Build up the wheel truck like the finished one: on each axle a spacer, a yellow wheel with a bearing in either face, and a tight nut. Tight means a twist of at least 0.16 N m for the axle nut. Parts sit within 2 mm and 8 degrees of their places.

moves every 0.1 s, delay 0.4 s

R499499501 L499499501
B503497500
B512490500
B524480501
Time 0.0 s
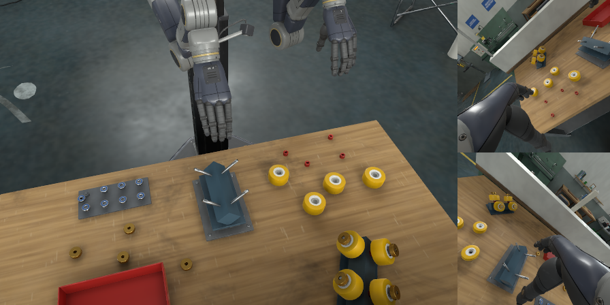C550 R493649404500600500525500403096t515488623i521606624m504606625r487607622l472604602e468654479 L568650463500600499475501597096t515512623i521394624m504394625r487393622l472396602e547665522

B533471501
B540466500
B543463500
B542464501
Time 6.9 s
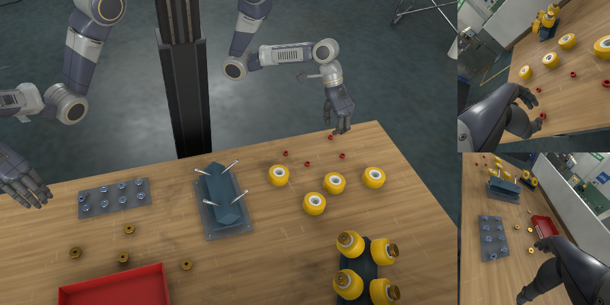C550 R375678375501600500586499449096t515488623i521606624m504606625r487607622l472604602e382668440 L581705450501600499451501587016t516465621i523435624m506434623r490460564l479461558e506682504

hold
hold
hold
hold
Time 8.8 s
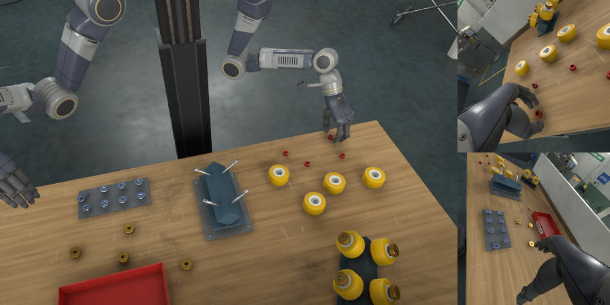C550 R370679376500600500586500449096t515488623i521606624m504606625r487607622l472604602e378666442 L582713450501600500451501587033t515477625i524429625m506429626r490460566l479461559e505682505

Li500505500m500506500
Lt500493500i500505500
L501502501t500494500i500505500m500506500
Lt500494500i500505500m500506500
Lt500493499i500505500m500506499
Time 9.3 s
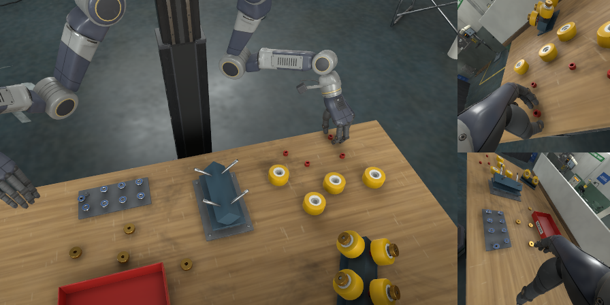C550 R370679376500600500586500449096t515488623i521606624m504606625r487607622l472604602e378666442 L582713450501600500450501587032t515476625i524429625m506429626r490460566l479461559e504681505

R501499501 Lt500491499i500506500m500506499
Lt500491499i500506500m500506500
Li500506500
Lt500498499
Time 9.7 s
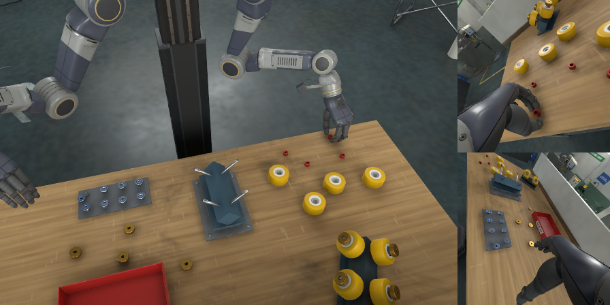C550 R370679376500600500586500449096t515488623i521606624m504606625r487607622l472604602e378666442 L582713450501600500450500587020t515472625i524436626m506438626r490460566l479461559e505682505

L501500501t500490497i499504498m500502498r500500499
L501498501t501482494i498506497m500505496r500500497l500500498
Lt502476491i497509496m499508495l501500497
Lt503479492r500500497
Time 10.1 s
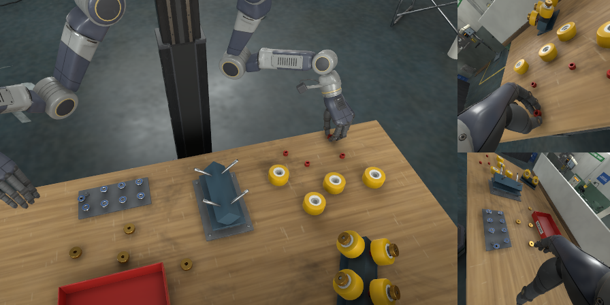C550 R370679376500600500586500449096t515488623i521606624m504606625r487607622l472604602e378666442 L582713450501600500450500587010t515468626i525442626m506444626r490460566l479461559e505682505

Li498511496m499510496r500500497l501499497
Lt502481493m500510495r500500497
Li498512495r500500497l500500498
Lr500500497l500500498
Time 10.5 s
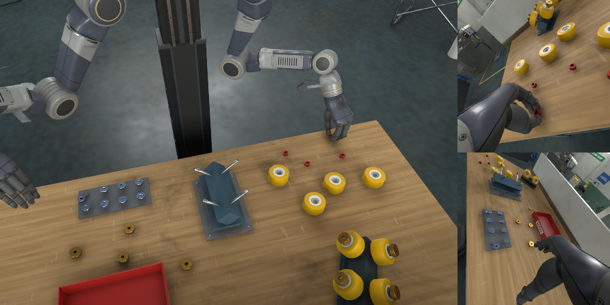C550 R370679376500600500586500449096t515488623i521606624m504606625r487607622l472604602e378666442 L582713450501600500450500587007t515465624i524442626m506444625r490460564l479461558e505682505

hold
Lm500508496r500499498l500499498
hold
L501496501
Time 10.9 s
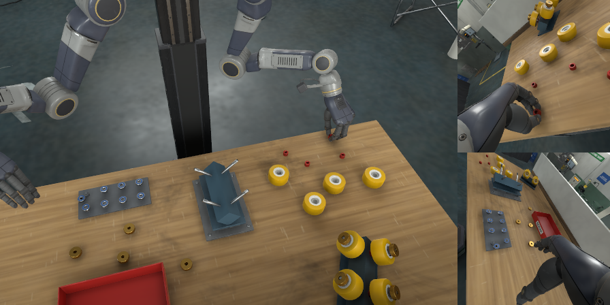C550 R370679376500600500586500449096t515488623i521606624m504606625r487607622l472604602e378666442 L582713450501600500450501587005t515464624i525442626m505445625r490460560l479460554e505682505

L501491501r499499499l500499499
L500487500
L498484499499501501500
L495479496498501503500r500499499l500499499
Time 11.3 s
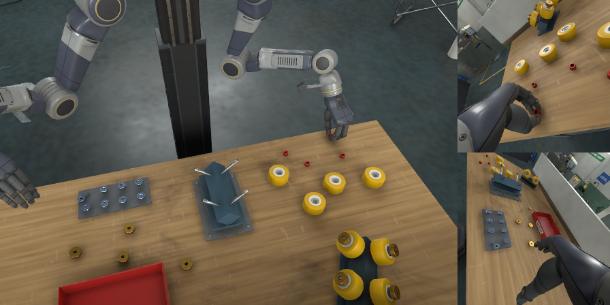C550 R370679376500600500586500449096t515488623i521606624m504606625r487607622l472604602e378666442 L582713450501600500450501587006t515464624i525442625m506445625r491459558l479460552e505682505

L491476494498501505500
L484476490497503508500
L479476486495503510500
L474476482494503511500
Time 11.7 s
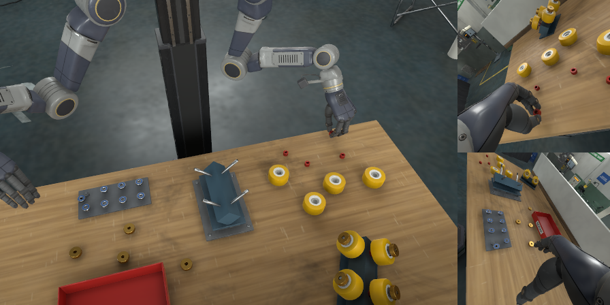C550 R370679376500600500586500449096t515488623i521606624m504606625r487607622l472604602e378666442 L581706449500600499451501587006t515464624i525442625m506445625r490458557l478459552e507682503

L470476480494503511500
L468479477494504512500
L467482474494504513500
L465483475494504512500i496513495r500499499
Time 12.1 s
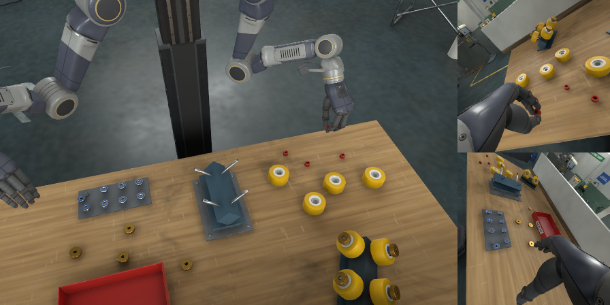C550 R370679376500600500586500449096t515488623i521606624m504606625r487607622l472604602e378666442 L573695443487599493454501589005t515464624i525442625m506445625r490458556l478458551e511683500

L464484477494503512500
L463486477494503512500
L463488477493504512500
L464491477493504512500
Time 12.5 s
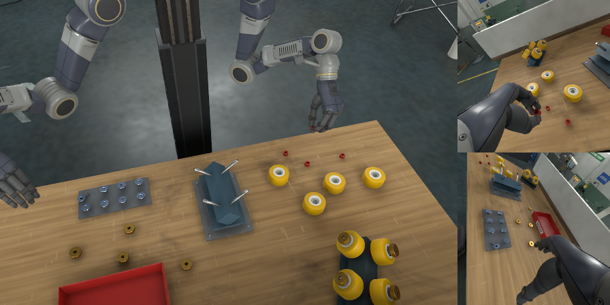C550 R370679376500600500586500449096t515488623i521606624m504606625r487607622l472604602e378666442 L557686432469594485459501591005t515464624i525442625m506445625r490458556l478458551e514684499

L465493476494503511500
L465494476494503511500
L465496477494503511500
L468499480495502509500
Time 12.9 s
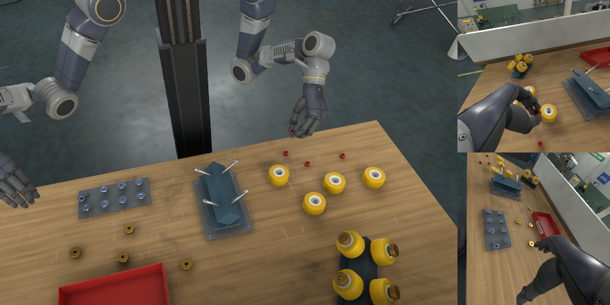C550 R370679376500600500586500449096t515488623i521606624m504606625r487607622l472604602e378666442 L542681422454587480463502593006t515464624i524442626m506445625r490457555l478458551e514683501

L471502483496502508500
L475505488497501505500
L479506491498500503500
L484507495
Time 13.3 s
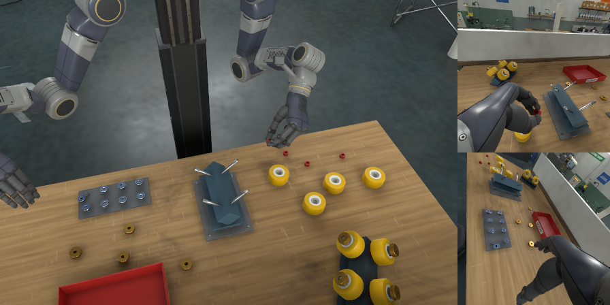C550 R370679376500600500586500449096t515488623i521606624m504606625r487607622l472604602e378666442 L523678409438574476468504595006t515464624i524442626m506445625r490457555l478458551e515683503

L489508499499500500500
L493507501
L495507501
L497505500
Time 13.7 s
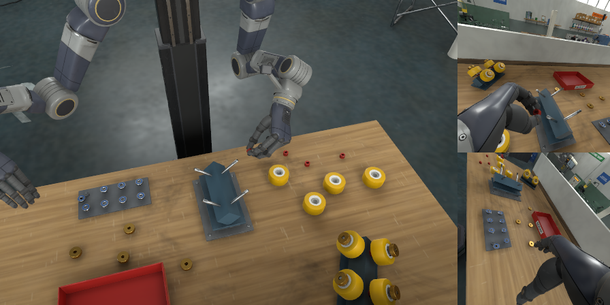C550 R370679376500600500586500449096t515488623i521606624m504606625r487607622l472604602e378666442 L512680404432569474469505595006t515464624i524442626m506445625r490457555l478458551e514683506

hold
hold
hold
L499500501501501500500t502482494
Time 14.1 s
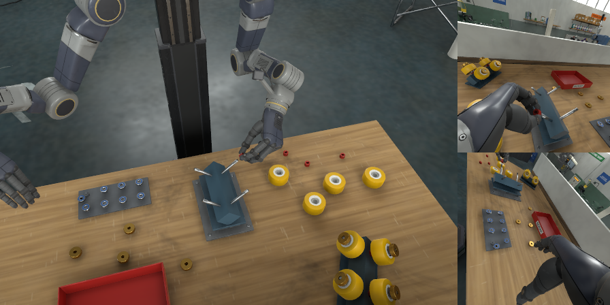C550 R370679376500600500586500449096t515488623i521606624m504606625r487607622l472604602e378666442 L509683403433569474469506595006t515464624i524442626m506445625r490457555l478458551e513682509

L498501501502502499500
L498501500502502498500
L499501500
L498502500501500500500
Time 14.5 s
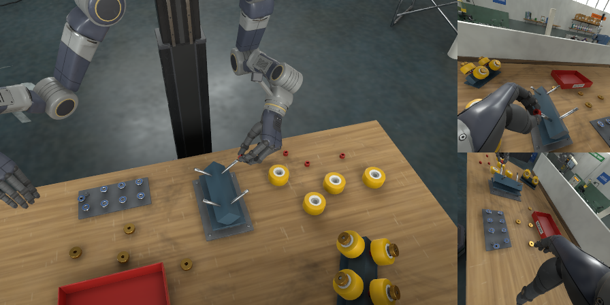C550 R370679376500600500586500449096t515488623i521606624m504606625r487607622l472604602e378666442 L508683403433569475470505595006t515464624i524442626m506445625r490457555l478458551e514682508

L498502500
L498502500
L498502501
L498503501t501483494m500506497
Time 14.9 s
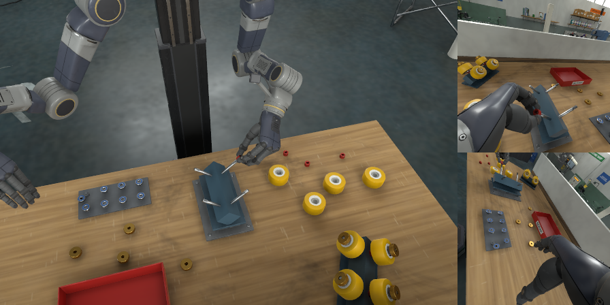C550 R370679376500600500586500449096t515488623i521606624m504606625r487607622l472604602e378666442 L507684403433571478471503596006t515464624i524442626m506445624r490457555l478458551e515683507

L498503500t501485495i498512496m500505498
L498503500t501487496i498511496m500504498
L498503500
hold
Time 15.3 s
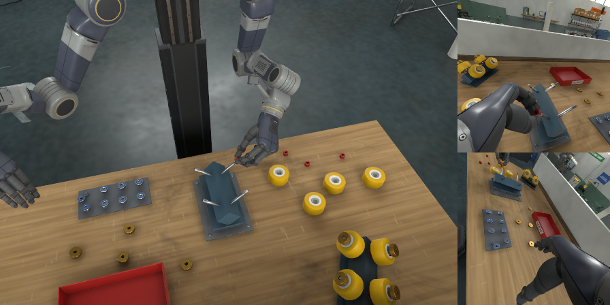C550 R370679376500600500586500449096t515488623i521606624m504606625r487607622l472604602e378666442 L506685402433571478471503596006t515465624i524442625m506445624r490457555l478458551e515683507

hold
hold
L497503501
L493507500
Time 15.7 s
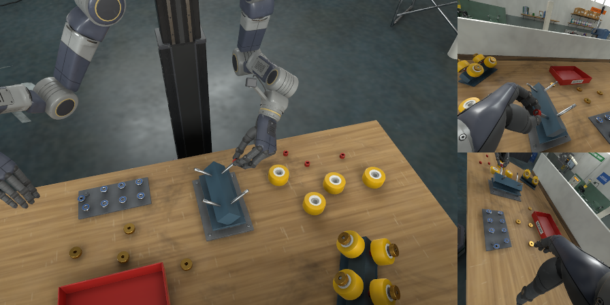C550 R370679376500600500586500449096t515488623i521606624m504606625r487607622l472604602e378666442 L505687402433571478471503596006t515465625i524443625m506445625r490457555l478458551e515683508

L491509500
L491510500
L490512499
L490512499t502486495
L492510499t502484494i497512495m500506497
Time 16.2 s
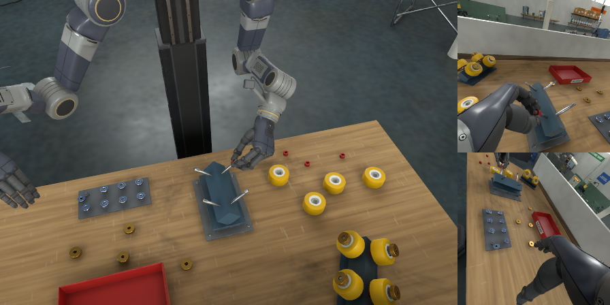C550 R370679376500600500586500449096t515488623i521606624m504606625r487607622l472604602e378666442 L503688402433571478471503596006t514465625i524443625m506445625r490457555l478458551e514682509

L493508500t503482494i497513495
L496505501t503481494m500507497
hold
Li497514494
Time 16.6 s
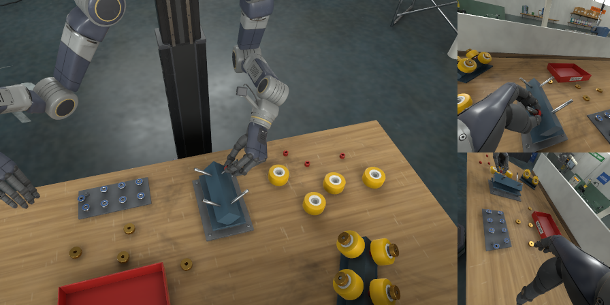C550 R370679376500600500586500449096t515488623i521606624m504606625r487607622l472604602e378666442 L498694400433571478471503596006t515465624i524442625m506445625r490457555l478458551e514682511

hold
Lt502486495i498511496m500506497
Lt501495499i499504499m500502499
Lt500501500i500499500m500499500
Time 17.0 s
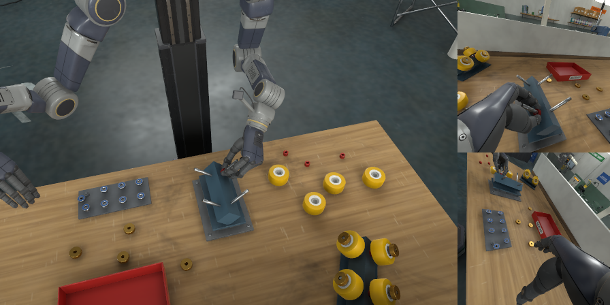C550 R370679376500600500586500449096t515488623i521606624m504606625r487607622l472604602e378666442 L497695400433571477471503596006t515464625i524442626m506445625r490457555l478458551e514682511

Lt500502500i499498500m500498500
Lt500504500i499497500m500497500
Lt500505500i500497500m500496500
Lt500511500i500492499m500489500r500502504l500502503
Lt499513500r500501503l501503505
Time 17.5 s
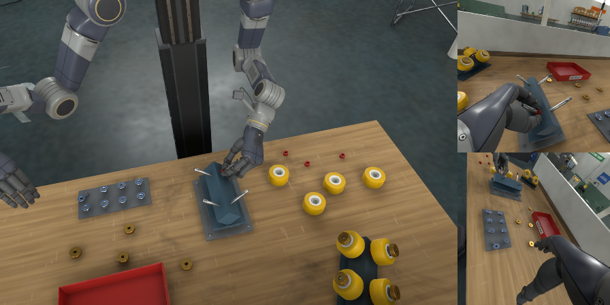C550 R370679376500600500586500449096t515488623i521606624m504606625r487607622l472604602e378666442 L497695400433571477471503596008t515465625i525440626m506443625r490457555l478458551e514682511

Lt499513500i500496499m500494500r500502507l501502506
Lt499510500r500501504
Lt500507501i500501500l500500504
Lr500500502l500500502
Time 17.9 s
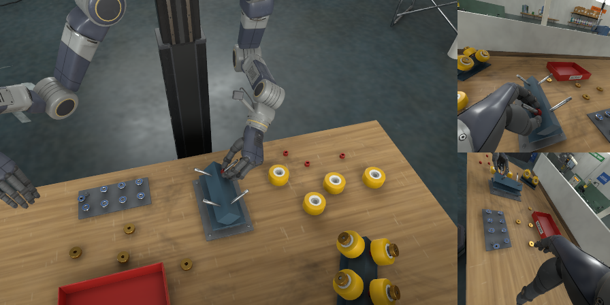C550 R370679376500600500586500449096t515488623i521606624m504606625r487607622l472604602e378666442 L497695400433571478471503596022t515471624i524432625m506434625r490459558l478460553e514682511

Lr500500502l500500502
Lt500503501r500500502
Lt500502501r500500502
L500500501r500500502
L503496501t500501501
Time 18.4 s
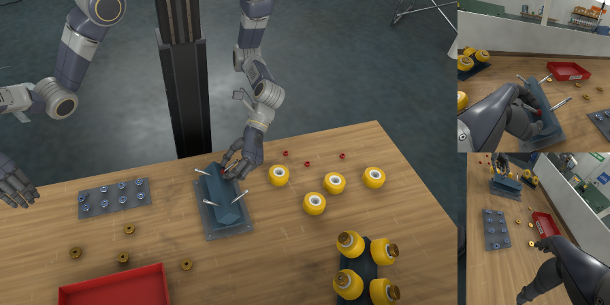C550 R370679376500600500586500449096t515488623i521606624m504606625r487607622l472604602e378666442 L497695400433571478471503596030t515477624i524432625m506432625r490459564l478461559e514682511

L507491502
L513485504t500498500
L516482505t500496499
L519481506
L522480506
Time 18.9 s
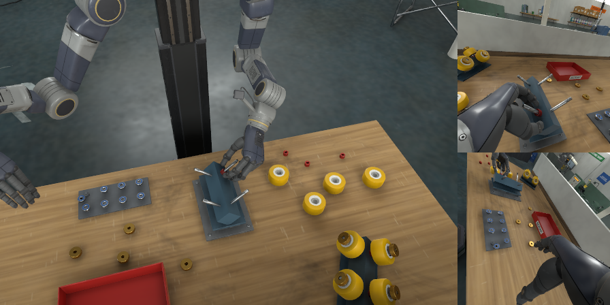C550 R370679376500600500586500449096t515488623i521606624m504606625r487607622l472604602e378666442 L498694400433571478471503596031t515478625i524432625m506432625r490460566l479460559e514682511

L525482507501500498500t500499500
L528486509502499496500
L533489511503498493500
L538492513505497490500
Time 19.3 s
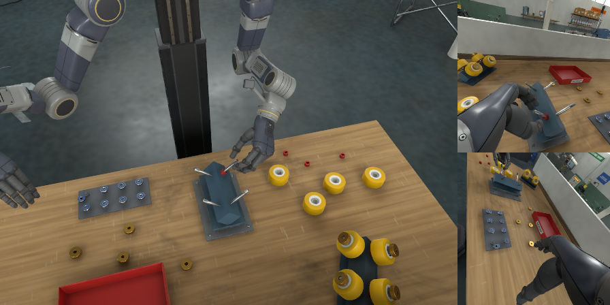C550 R370679376500600500586500449096t515488623i521606624m504606625r487607622l472604602e378666442 L506685402433571477471503596027t515475624i524432625m506432625r490460566l479460559e515683508

L543495515505497488500
L545498516505497488500
L546501516506496488500
L545502515506496487500
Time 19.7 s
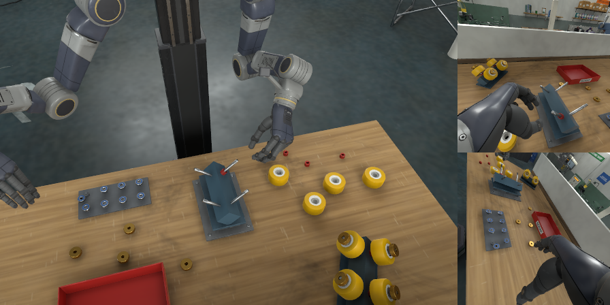C550 R370679376500600500586500449096t515488623i521606624m504606625r487607622l472604602e378666442 L521681407442579479468502595027t515474624i524432625m506432625r490460566l479460559e516683502

L543503515506496487500
L543505516506496488500
L544508517506496488500
L544510516506496488500
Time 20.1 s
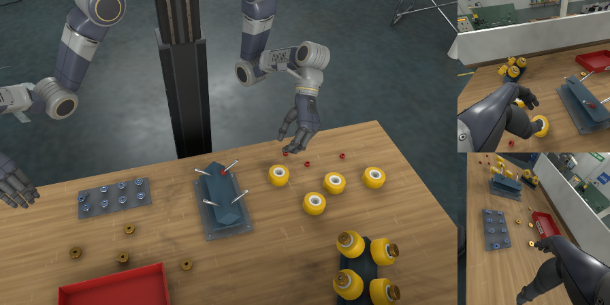C550 R370679376500600500586500449096t515488623i521606624m504606625r487607622l472604602e378666442 L542681414459590483463501593027t515474624i524432625m506432625r490460566l479460559e519684496

L543514516506496488500
L542517515505496488500
L539522513505497488500
L536526511505497489500
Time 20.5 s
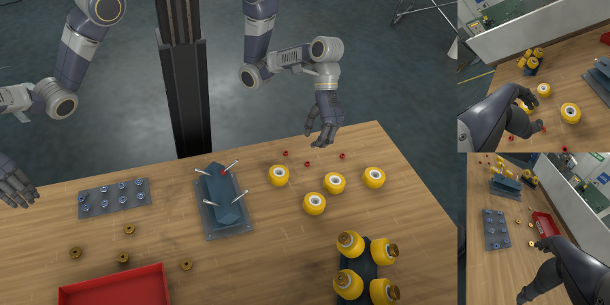C550 R370679376500600500586500449096t515488623i521606624m504606625r487607622l472604602e378666442 L562685421477597490457499590027t515474624i524432625m506432625r490460566l479460559e522684492

L529527510503497492500
L520526509502498494500
L512524507
L507521505
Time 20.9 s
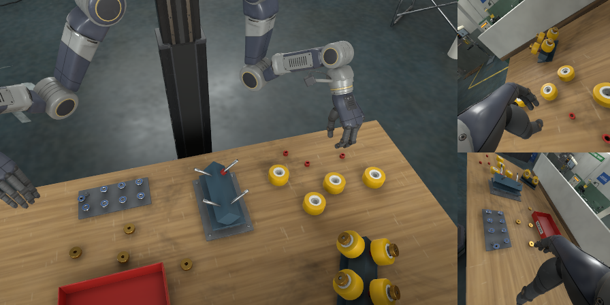C550 R370679376500600500586500449096t515488623i521606624m504606625r487607622l472604602e378666442 L580695426495600497453500588027t515474624i524432625m506432625r490460566l479460559e522684492

L504517503
L502512502
L501505501
L501501501
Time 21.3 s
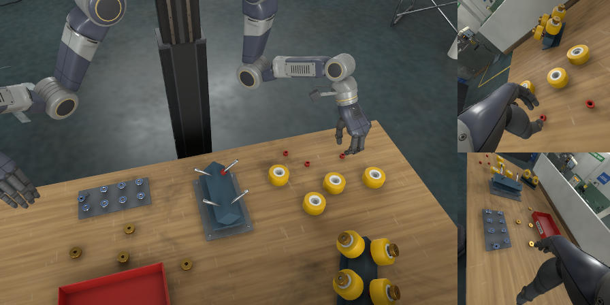C550 R370679376500600500586500449096t515488623i521606624m504606625r487607622l472604602e378666442 L587705429500600499451500587027t515474624i524432625m506432625r490460566l479460559e519684495

hold
hold
L500504501500500499500
L500508501
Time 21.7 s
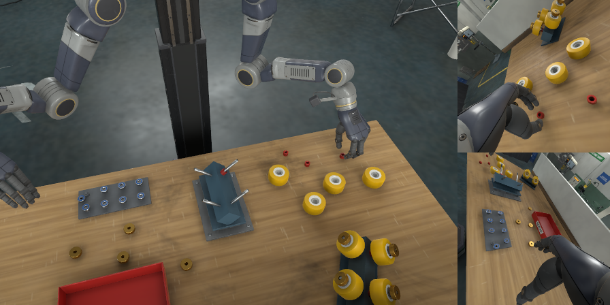C550 R370679376500600500586500449096t515488623i521606624m504606625r487607622l472604602e378666442 L587709430500600499451501587027t515474624i524432625m506432625r490460566l479460559e518684496

L500509502
L501508501500499500500
L501505501
hold
hold
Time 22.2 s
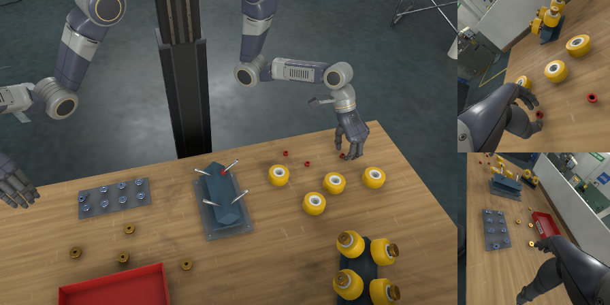C550 R370679376500600500586500449096t515488623i521606624m504606625r487607622l472604602e378666442 L587711430501600499451501587027t515474624i524432625m506432625r490460566l479460559e518684496

Lt500496500i500503500m500504500
Li500504500m500505500
Lt500496500i500504500
Lt500496500i500504500m500505500
Lt500496500i500504500m500505500
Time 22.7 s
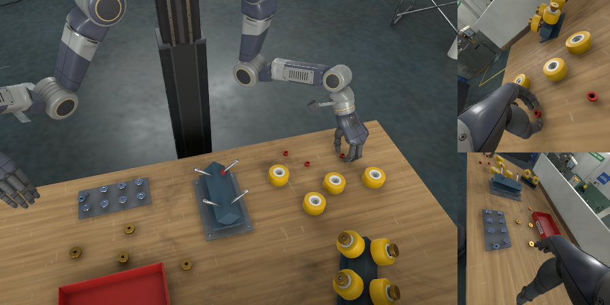C550 R370679376500600500586500449096t515488623i521606624m504606625r487607622l472604602e378666442 L587713430501600500450501587027t515474624i524432625m506433625r490460566l479460559e517684497

Li500504500m500505500
Lt500496500i500504500m500505500
Lt500496500i500504500m500505500
Lt500501500i500505500m500499500
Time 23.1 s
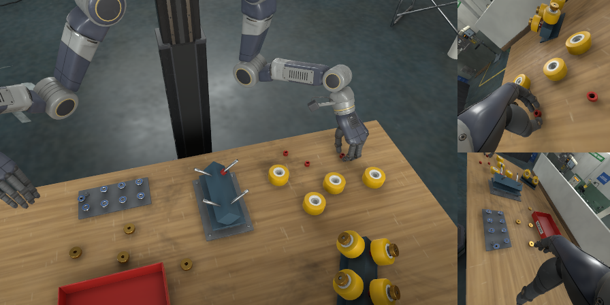C550 R370679376500600500586500449096t515488623i521606624m504606625r487607622l472604602e378666442 L587713430501600500450501587016t515469624i524437625m506439625r490460566l479460559e517684497

Lt500498499i499500500m500501499
Lt501490497i499503499m500505498r500500499l500500499
Lt501483495i498505498m500508497r500500497l500500497
Ll501500497
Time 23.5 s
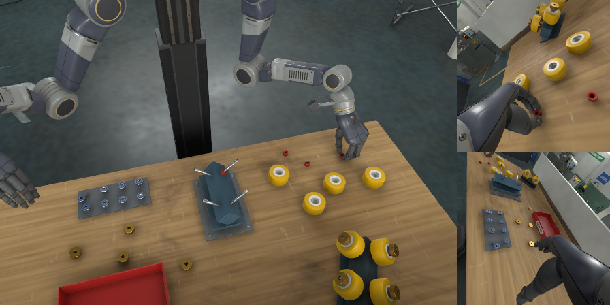C550 R370679376500600500586500449096t515488623i521606624m504606625r487607622l472604602e378666442 L587713430501600500450501587010t515467625i524441625m506443626r490460566l479460559e517684497

L501499501i499507498r500500497
L501496501t501487496m499508497r500500497l501499498
L501491501i499507497m499508496l500500498
L500487501r500500497l500500498
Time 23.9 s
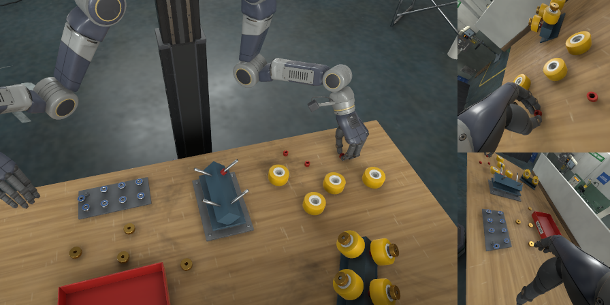C550 R370679376500600500586500449096t515488623i521606624m504606625r487607622l472604602e378666442 L587713430501600500450501587008t516465624i524442625m506443626r490460564l478460557e517684497

L499482500500501501500t501491496r500500497l500500498
L494478496499502503500l500499498
L489475492498502506500t500490496r500499497l500499498
L483474488497502508500
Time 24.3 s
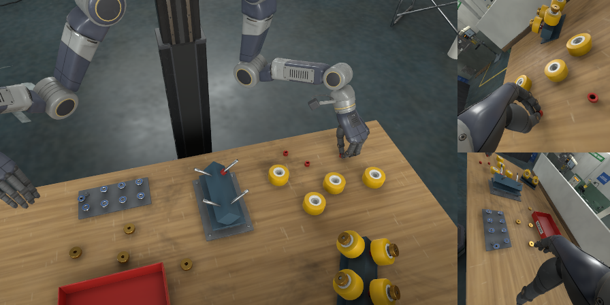C550 R370679376500600500586500449096t515488623i521606624m504606625r487607622l472604602e378666442 L588711430501600500450501587000t516460623i524445625m506447624r490460561l479460555e518684496

L479473484496503510500t500489496i498505498m500503498l500499498
L474474479495504511500i498506498r499499499
L470477475495504512500m500504498
L469479474495504512500t501488496i499507498r499499499e513498490
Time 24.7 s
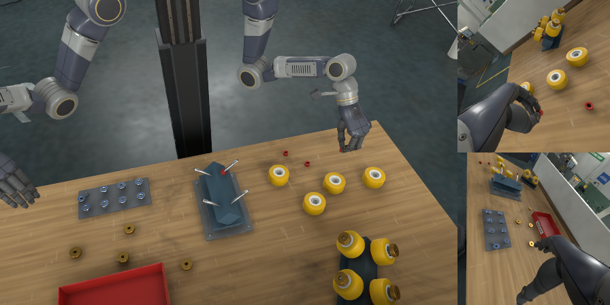C550 R370679376500600500586500449096t515488623i521606624m504606625r487607622l472604602e378666442 L584700427495600497453500588000t516459622i524444624m506449623r490459558l479459552e522684492

L468480474495504512500
L467483475495504512500t501486494i499508497m500504498r500499499
L466485475495504512500t501489495i499506498m500505498
L465487475495504512500r500499500
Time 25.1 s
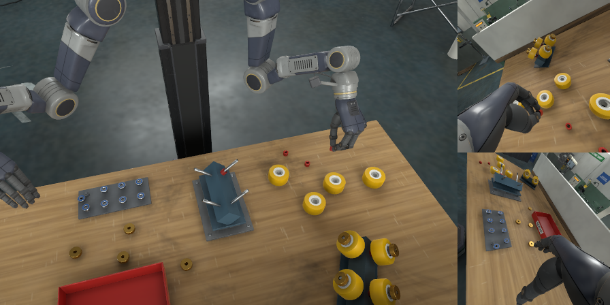C550 R370679376500600500586500449096t515488623i521606624m504606625r487607622l472604602e378666442 L571689416478597491458499591000t516459623i523444624m506449623r490458556l478458551e528683487

L465489475495504512500t498504503i501501502m500500503r500502510l501503509
L465490474495504511500
L465492474495504511500t498502502i500503501
L465495475495503511500t499498500i499503499m500501500
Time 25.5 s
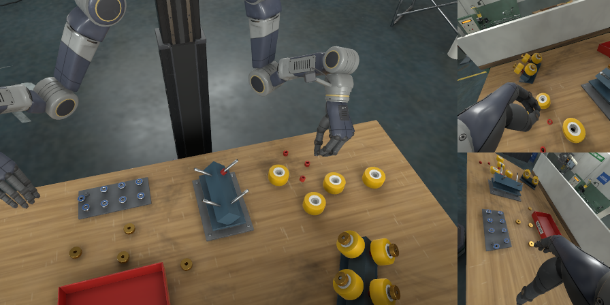C550 R370679376500600500586500449096t515488623i521606624m504606625r487607622l472604602e378666442 L557682406463592487463498593000t517455621i523446624m506450622r490457556l478458551e530683484

L465498476495503511500t500489496i498507497m500505497r500500499l500499498
L466501477496503509500t501482492i497510495m499508495r500500497l500500497
L469504479497502507500t501481492i498510496m499508495l501500497
L474506484498501505500i498510496r500500497l501500497
